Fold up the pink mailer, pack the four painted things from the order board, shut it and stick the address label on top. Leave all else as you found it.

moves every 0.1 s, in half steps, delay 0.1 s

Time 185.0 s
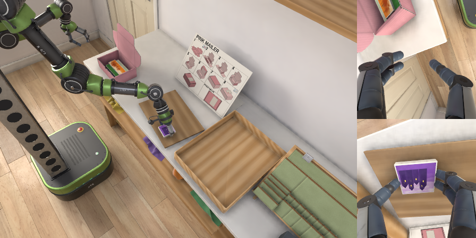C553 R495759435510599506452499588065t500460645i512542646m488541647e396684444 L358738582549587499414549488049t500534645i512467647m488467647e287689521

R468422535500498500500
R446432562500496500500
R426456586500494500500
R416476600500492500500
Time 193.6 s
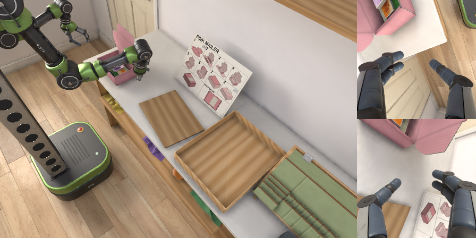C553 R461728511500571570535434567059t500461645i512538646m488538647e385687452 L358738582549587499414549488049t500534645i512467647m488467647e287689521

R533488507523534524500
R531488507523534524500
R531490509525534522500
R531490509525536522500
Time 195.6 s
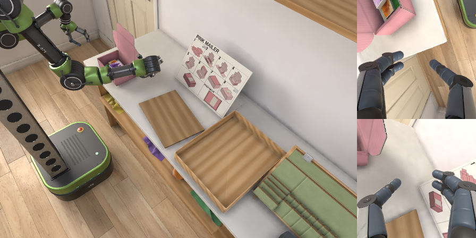C553 R474724515521547586576437516059t500461645i512538646m488538647e391686450 L358738582549587499414549488049t500534645i512467647m488467647e287689521

R491502521 L547484534483484481500t500505500i500495500m500495500
R487506528 L565480551478478474500t500505500i500495500m500495500
R487508532 L570480556476476472500
R487508530 L572480558476476472500
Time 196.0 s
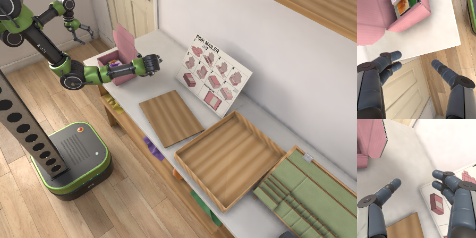C553 R473725518521547586576437516059t500461645i512538646m488538647e391686451 L366736587558581496420556476058t500538645i512463647m488463647e292690525

R487506528 L572478556474474472500
R486502524 L572476556474474472500
R486500522 L572476556474474472500
R485498520 L572476556476474470500
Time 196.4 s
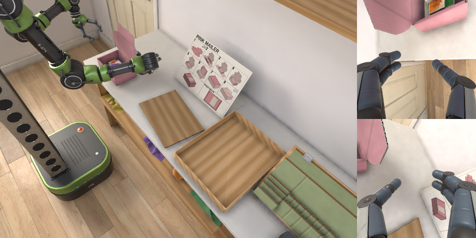C553 R471726523521547586576437516059t500461645i512538646m488538647e390686452 L379733596571570495435562457060t500539645i512462647m488462647e299689535

R485498518 L573476554476474470500
R485498516 L575478552476474470500
R487498516 L575478548476476472500
R488498512 L574480532478478474500
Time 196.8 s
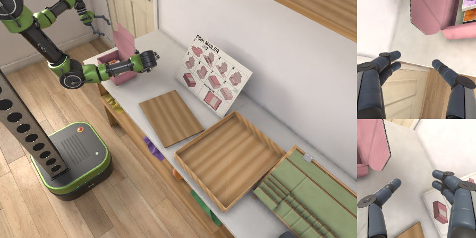C553 R469726526521547586576437516059t500461645i512538646m488538647e389686452 L392729605582557497453564440060t500539645i512462647m488462647e305688544

R490498511 L569484513483482479500
R491498509 L556490491488488486500
R491496507 L540494480
R493496505 L521496479
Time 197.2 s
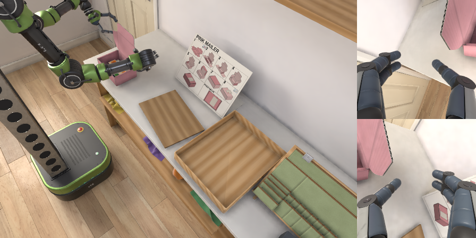C553 R467726529521547586576437516059t500461645i512538646m488538647e388686453 L403727608588548500466562430060t500539645i512462647m488462647e309686549

L510498487
hold
hold
hold
R491500507500502502500 L508498489500502500500
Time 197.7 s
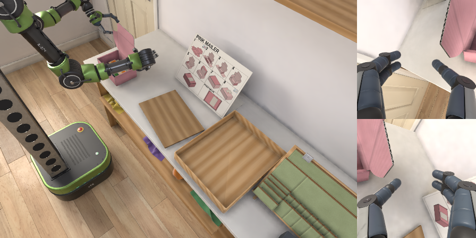C553 R467726529521547586576437516059t500461645i512538646m488538647e388686453 L405726606588547500467562429060t500539645i512462647m488462647e310686549

R480500513500504502500 L517498480
R468498509 L511496469502504500500
R461496502 L498496463
R454496495 L484496457
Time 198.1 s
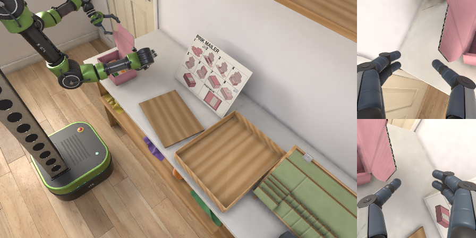C553 R465726531521547585577438515059t500461645i512538646m488538647e386687452 L408726603588547499466562429060t500539645i512462647m488462647e310686548

R449498492 L481496453
R444500495502494498500 L482496447498506498500
R441500501504488499500t500496501 L487498441499512496500
R442502509506478499500t500495501 L493502440499520494500t500503501
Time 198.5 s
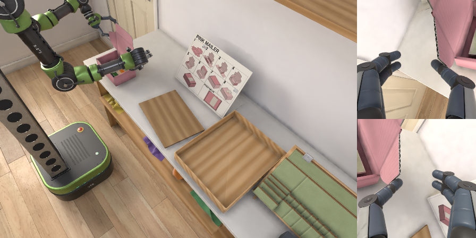C553 R457725529521548585576437516056t500465645i512538646m488538647e379688450 L405726597588547498465563431058t500537645i512462647m488462647e306688543

R445504516508470499500t500495501 L501506441499528492500
R447504528509464497500t500496500 L513506441500536490500
R451502539510458498500 L525504441500542490500t500502500
R454498547510456500500 L535500445500544490500
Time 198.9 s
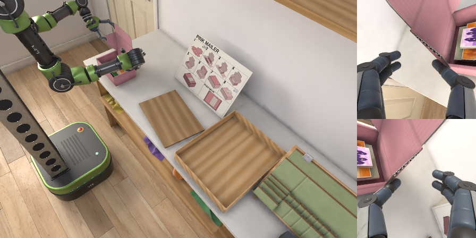C553 R448726532509544589572436525060t500461646i512538646m488538647e377689450 L404726587589544485457564436060t500539646i512462647m488462647e305688541

R457498552510454502500 L541500446497546491500
R463498555510454504500 L544500452495544491500
R471498554508458503500 L541498458493542493500
R482496540506472503500 L529498472495530493500
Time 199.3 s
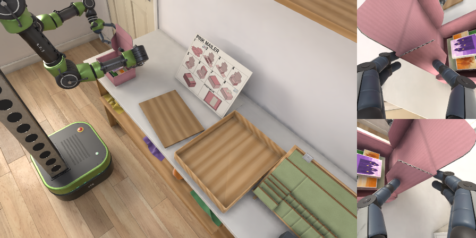C553 R441726540485539591564434539061t500459645i512538646m488538647e384687454 L411727578584539463446566448061t500540646i512462647m488462647e312687546

L515496484
Ri500499500m500499500
Rt500505500i500496500m500496500 L499496496500500500500t500499500
Rt500507500m500495500
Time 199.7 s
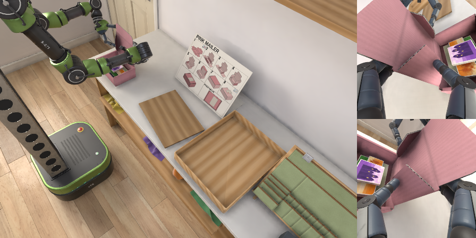C553 R438726545473537589560434545062t500458645i512538646m488538647e389685458 L414727574579536451441567454062t500541646i512462647m488462647e317685550

Ri500496500 L500498498t500498500
Rt500507499i500496499m500496499
Rt500506499i500495499m500496499
Ri500496500 Lt500497500
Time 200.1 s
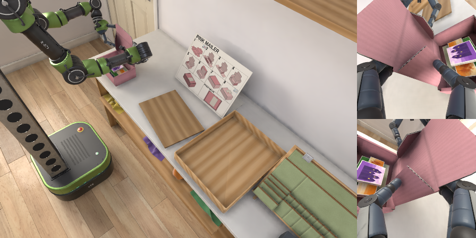C553 R438726545473537589560434545054t500463645i512535646m488533646e389685458 L414727574579536451441566454062t500541646i512462647m488462647e317685550

Rt500503500
Rt500502500 Lt500499500m500501500
R498506500t500506500i500494500m500497500 L500506498m500505500
R498518502t500507499i500493499m500496500 L502516498t500501500
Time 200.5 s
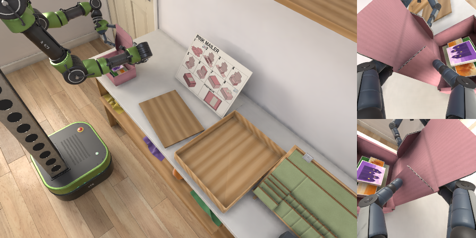C553 R438725545473537589560434545050t500464645i512533646m488530646e389685458 L414727574579537451441566454061t500540646i512462647m488462647e317685550

R498528502t500509499i500492499m500495500 L503526496m500505500
R500534502t500508499i500491499m500494500 L503532496m500505500
R500530502500498500500t500508499i500490499m500493499 L502526498m500505500
Rt500507499i500489498m500493499 L502516498m500505500
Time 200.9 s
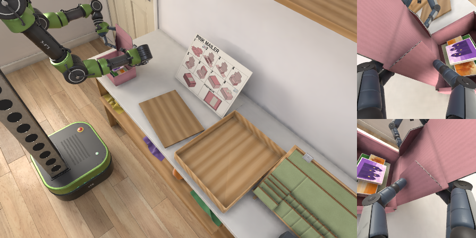C553 R438730546473537589560434545035t500473644i512527646m488524646e390685459 L415731574579536451441566454059t500541646i512462647m488468647e318684550

Rt500508499i500489498m500493499 Lm500505500
Rt500508499i500488498m500493499 Lm500506500
Rt500508498i500488497m500493498 Lm500506500
Rt500509498i500487497m500493499 Lm500506500
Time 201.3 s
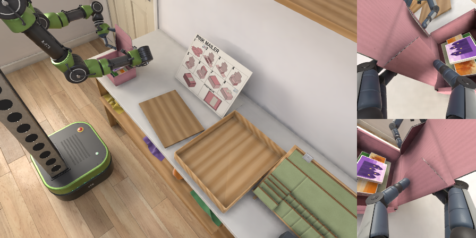C553 R438732546473537589560434546022t500480644i512521645m488516645e391685459 L415732574579536451441566454056t500541646i512462647m488474647e318684551

Rt500509498i500487497m500494499 Lm500506500
Rt500509497i500487496m500494499 Lm500506500
Rt500510497i500486496m500494499 Lm500506500
R500498498t500511496i500484495m500495498 Lm500506500
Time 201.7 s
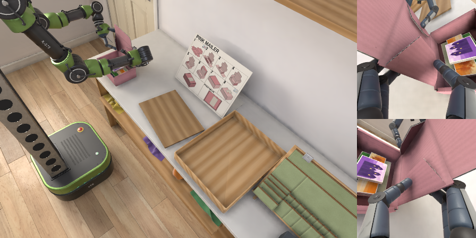C553 R438732546473537589560434546013t500484643i512518645m488509643e390685459 L415732574579537451441566454053t500542646i512462647m488481647e318684551

Rt500512496i500483495m500496499 Lm500506500
Rt500512496i500482494m500496499 Lm500506500
Rt500513495i500481493m500496499 Lm500506500
Rt500514495i500480492m500495498 Lm500506500
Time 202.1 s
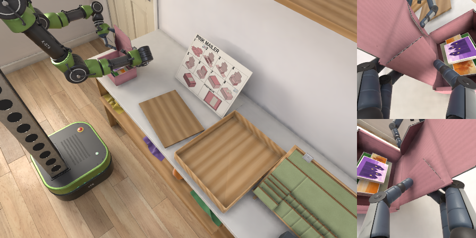C553 R438732546473537589560434546008t500485643i512517646m488505642e391685459 L415732574579537451441566454050t500542646i512462647m488488647e318684551

Rt500515494i500479492m500495498 Lm500506500
Rt500516494i500478492m500495498 Lt500498500i500501500m500502499
Rt500517493i500478491m500494498 Lt500494500i500505500m500503498
Ri500477490m500493497 Lt500493499m500503498
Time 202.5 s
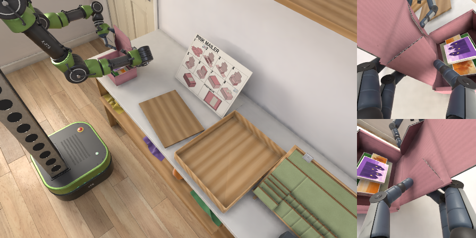C553 R438732546472537589560435546007t500486643i512516646m488504642e391685459 L415732574579537451441566454047t500542646i512462647m488493647e318684550

Rt500518492i500476490m500492497
Rt500519491i500475489m500491495 Lt500494499i500504499m500504499
Li500504499m500505499
Rt500521491i500475489m500490495 Lt500495500m500506499
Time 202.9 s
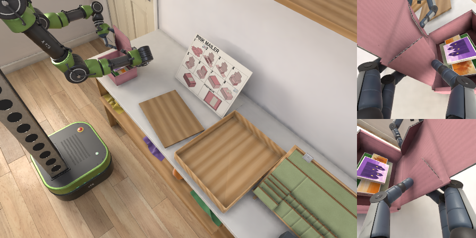C553 R438732546472537589560435546006t500486643i512516646m488503642e391685460 L415732574579536451441566454039t500537645i512467646m488495646e318684550

Lt500494500i500504500m500507498
Rt500522489i500474487m500489494 Lt500493500i500504500m500507498
Lt500492499i500505500m500508497
Lt500492498i500505499m500510496
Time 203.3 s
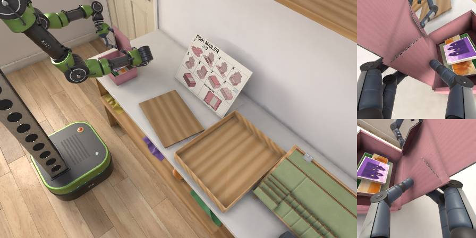C553 R438732546472537589560435546006t500486644i512515646m488503642e391685460 L415732574579536451441567454032t500533645i512472646m488497646e318684551

Lt500491498i500506499m500511496
Lt500492499i500506499m500512496
Lt500492499i500505499m500512495
Ri500474488m500488493 Lt500492499i500505499m500512494
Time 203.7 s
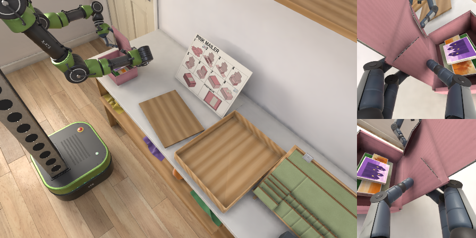C553 R438732546472537589560435546005t500486643i512514646m488503642e391685460 L415732574579536451441567454021t500527644i512478645m488500646e318684551

Lt500491498i500506499m500513493
Lt500491498i500506499
Lt500491498i500506499m500513493
L496500499t500492498i500505499
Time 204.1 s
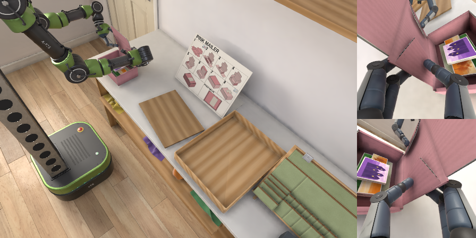C553 R438732546472537589560435546005t500486644i512513646m488503642e391685460 L415732574579536451441567454010t500521643i512484644m488503645e318684551

Lt500492498i500505499m500513493
Lt500492498i500504499m500514492
Lt500490497i500505498m500515490
Rt500522490i500476488m500487492 Lt500489497i500506498m500516490
Lt500489496i500507498m500517490
Lt500488496
Lt500487495i500508497m500518489
Lt500486495m500518488
Li500509496m500519488
Lt500485494i500510496m500519487
R497496495 L494498497
R491496493 L491496495t500483493i500511495m500520486
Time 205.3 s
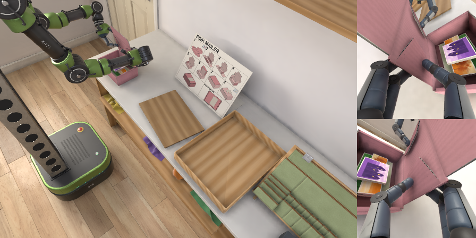C553 R438732546472537589560434546005t500486644i512513646m488503642e391685460 L415732574579536451441566454005t500519643i512489643m488504645e318684551

R484494485503502496500 L483496489500502498500
R477496480503504494500 L478498484501502494500t500482493i500512495m500521486
R471498477502506490500i500476488m500485491 L473504480502504490500
R466504474502506488500 L467508477502506488500t500480492i500512495m500522485
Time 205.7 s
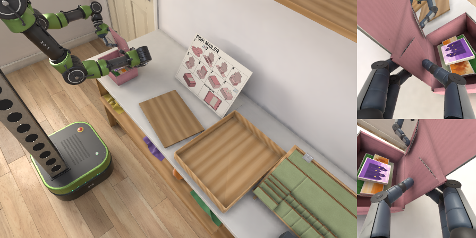C553 R437731544474537589559433545004t500487644i512512646m488503642e388686458 L414732572579536451441567454004t500519643i512490643m488504645e317685549

R464510474502506486500 L465514476500506488500
R466518474502508486500 L465520476500508486500
R467522477502508486500 L469526477500508486500
R471528479502508488500i500479490m500484490 L473532480502506488500i500511494m500524484
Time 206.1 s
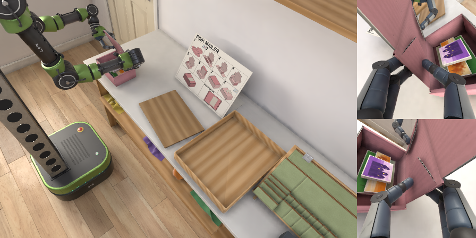C553 R431733540479538590556429543003t500487644i512511645m488503642e379688452 L409733569580531448445571457003t500518643i512492643m488503645e312687546

R476528482502506490500 L478532484502506490500
R484526487499504492500i500483492m500483490 L484528487i500507496m500526482
R491520495 L491522495
Ri500486493m500481489 L496516497i500503498m500527481
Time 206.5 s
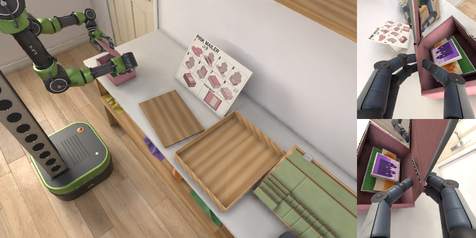C553 R427736537485538591553425540001t500487644i512507644m488504642e372689448 L405737565580526445448575459002t500518643i512496641m488501645e310687544

hold
hold
Ri500488495m500481488 Li500501499m500529480
hold
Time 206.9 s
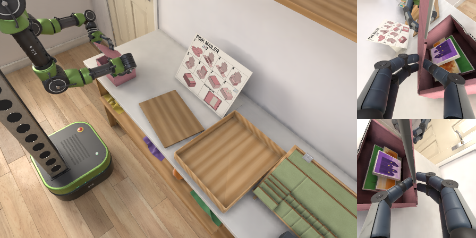C553 R427738537486539591552425540001t500487644i512506643m488505642e371689448 L405738565580525445448576460002t500518643i512497640m488500645e310687544

R500502500t500513494i500493497m500488493
R500502498t500502499i500499499m500498499
R505502491t500499500i500501500m500501501
R518502476t500498500i500502500m500502500
R533498459t500497500i500503500m500503500 Li500501500m500530479
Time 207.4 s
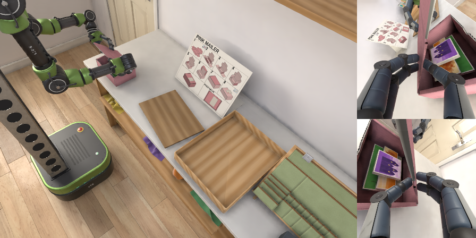C553 R427738536486539591552425540005t500485644i512507644m488507643e371689448 L405738565580525445448576460002t500518644i512497640m488500645e310687544

R550494439t500494500i500508500m500508500
R551478431499504496500t500489500i500516501m500516502
R530450438492514489500t500490501i500514502m500515503
R501422452485522479500t500495501i500510502
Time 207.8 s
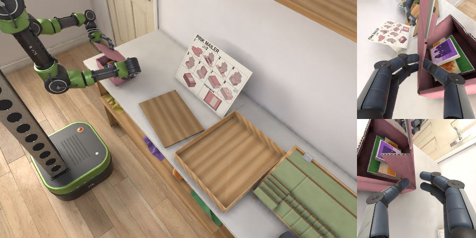C553 R435736527487539591552425540024t500476645i512518644m488517644e373689447 L405738565580525445448576460002t500518644i512497640m488500645e310687544

R481406465480530475500 L498506500498500500500
R470402475478532472500i500502501m500502501 Li500500501
R461408490478534474500
R450418508478534474500
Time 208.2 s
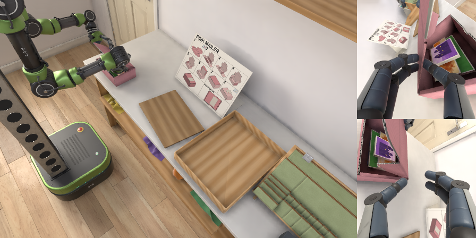C553 R433722520508550586548422541034t500474645i512524646m488524646e361690442 L405738565580525445449576460002t500518644i512496641m488500645e310687544

R439432529477534476500 Lt500483493i500505498m500528481
R426442545477534476500
R414450557479534479500 Lt500482492i500505497m500529479
R406462568483530481500
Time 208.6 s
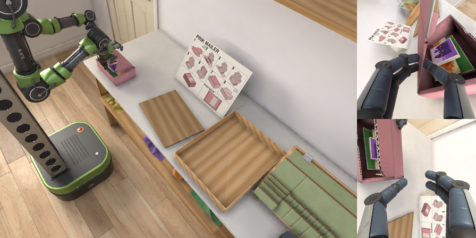C553 R423711525532559574545422543034t500474645i512525646m488525647e354689434 L405738565580525445449576460002t500518644i512498641m488501645e310687544

R402480580488522486500
R407496587
R416506582498506498500 L498504500
R433514568
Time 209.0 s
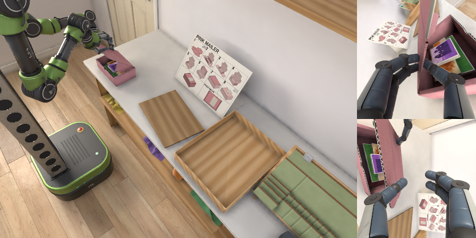C553 R410708536545561565544421543034t500474645i512525646m488525647e360689433 L405738565580525445449576460001t500518644i512498640m488501645e310687544

R450526549500500502500
R465538527497498506500
R472548508493498509500
R478554497488498514500
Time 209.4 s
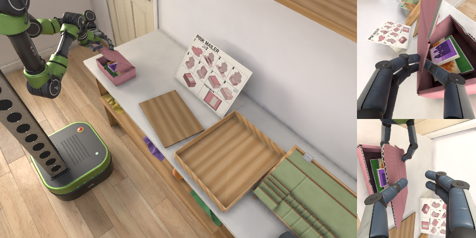C553 R400712546545562564546422543033t500474645i512525646m488525647e363689438 L404739565580525445449576460002t500518644i512498640m488501645e310687544

R483560493485500516500 Li500502499m500529480
R493560495483500518500
R500558500485500516500 Lt500479491i500499500
R509554507486500514500t500497501 L500496498t500480492i500500499m500527481
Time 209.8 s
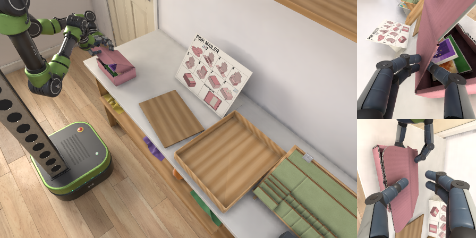C553 R398722545539571558552431550031t500477645i512525646m488525647e364690440 L404740565580525445449576460002t500520644i512500639m488502645e310687544

R517552511486500514500
R522546514t500492502
R524536516497500504500t500491502 L498494498498500502500t500476490i500500501m500526482
R520528515505500497500t500490503
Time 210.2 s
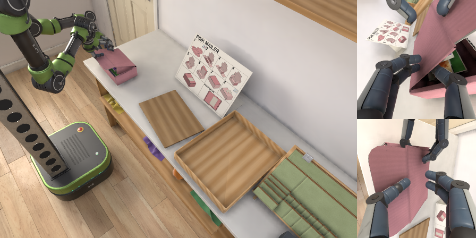C553 R400729547534578553557438554028t500480644i512525646m488525647e365690446 L405740566580525445449576460005t500524645i512500638m488502645e310687544

Rt500488503
Rt500486503
R502512498t500485504
Rt500484504
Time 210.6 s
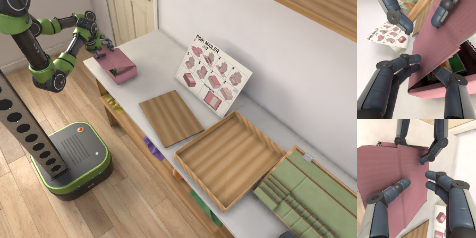C553 R402730549535576555556436553028t500480644i512525646m488525647e366690447 L404740565580525445449576461006t500524645i512500639m488502645e309687543

Rt500484504
Rt500483503
R501510496500500498500t500483503
R498494498503502494500t500483503
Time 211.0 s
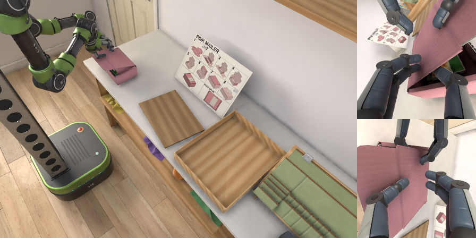C553 R402730549535576555556436553031t500477645i512525646m488525647e366690447 L404740565580525445449576461007t500525646i512500639m488502645e309687544

R494474497507504491500t500483503 Lt500472488m500525483
R485458490512504486500
R475450478515502484500
R466452468515502484500
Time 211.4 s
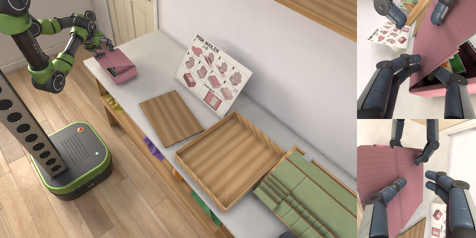C553 R401726549540572557553431549037t500471647i512525646m488525647e365690445 L404739565580525445449576460005t500524645i512500639m488502645e309687543

R463458468514500486500t500490500 Lt500475490
R466476472510500489500t500494500
R473496478t500497499
R478520482500500500500t500499499
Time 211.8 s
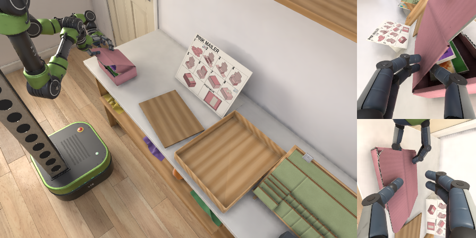C553 R396719545545564562548424544042t500465647i512525646m488525647e364689436 L404739565580525445449576460004t500522644i512500639m488502645e310687544

R482540485495500507500t500500499
R487552490490500511500t500500499
R495556493488500512500t500499500
R499544496t500498501
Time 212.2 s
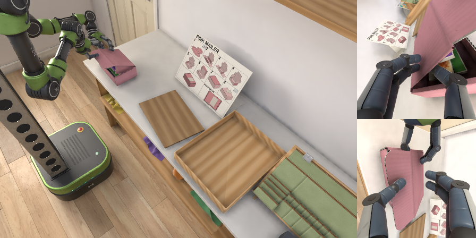C553 R393725543543568560551427546035t500472645i512525646m488525647e363689434 L404739565580525445448576460005t500523645i512500639m488502645e310687544

R500526498495500505500
R500514498
hold
Rt500493502
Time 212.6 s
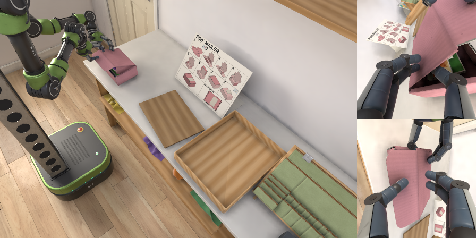C553 R393729543541571558553430548032t500476644i512525646m488525647e363689436 L405739565580525445449576460005t500523645i512500639m488501645e310687544

Rt500493503
R500508498
R497520495502500498500t500493503
R497530495503500496500t500492502
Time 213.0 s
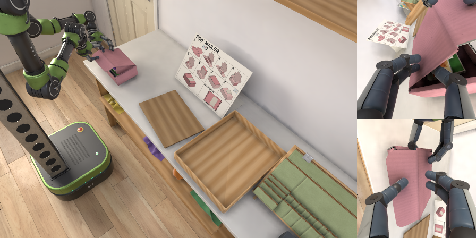C553 R393730543541571558553430548032t500475646i512525646m488525647e363689436 L405739565580525445449576460005t500523645i512500639m488501645e310687544

R502534500505500495500
R511534506507500493500
R520528513509498491500
R525522518t500493501
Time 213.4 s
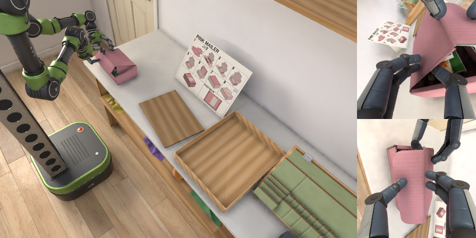C553 R394734543543568559551428546036t500472646i512525646m488525646e363689434 L405739565580525445449576460004t500522645i512500639m488502645e310687544

R531514521502500498500
R532512525497500504500t500498500
R530508525495500507500t500505499i500499500m500500501
R524504518493500507500t500511497i500495499m500495499
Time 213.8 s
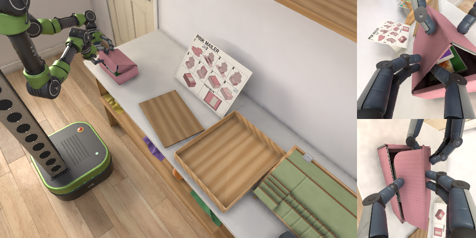C553 R398736547543567560550427546041t500468647i512526646m488526647e363689437 L405739566580525445449576460004t500522645i512500639m488502645e310687544

Rt500512497i500494499
R508502503t500508498i500495499m500495499
Rt500505499i500495499m500495499
hold
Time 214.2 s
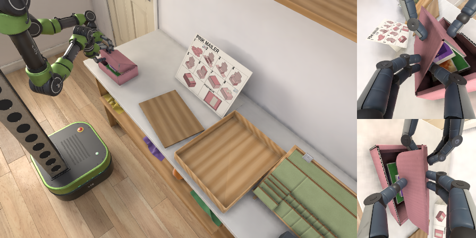C553 R400736548541570558552429548034t500474645i512525646m488526646e364690441 L405739566580525445449576460003t500522645i512500639m488503644e310687544

Rt500504499
Lt500480492m500521487
R499498492495494505500 Lt500491497m500509495
R495492479488486512500 L496496497t500501500m500499500
R492488474486482514500 L485496508t500502500i500498500m500498500
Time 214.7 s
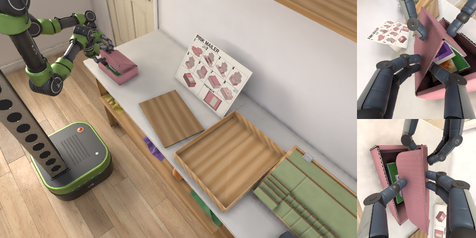C553 R400736548540571558552431549034t500474645i512525646m488525646e364690441 L405739566580525445448576460004t500523645i512500639m488503645e310687544

R492488476486484512500 L470496526t500502500i500496501m500497500
R495490483491490509500i500495499m500495499 L452498547t500502500i500495501m500496500
Rt500504499 L439498563t500504500i500488504m500486501
L432496574t500504500i500486505m500479502
